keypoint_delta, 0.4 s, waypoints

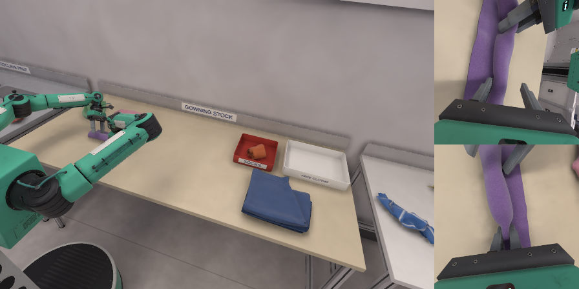R -536 879 1094, -24 92 32, 31 -24 92, 13. L -663 850 1133, 15 73 -66, -25 -62 -74, 64. Base. Camera 901, 4 62 78, 100 -7 0

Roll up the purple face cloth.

R500501500502499505499501496 L494476485512543531518511550 B500500500
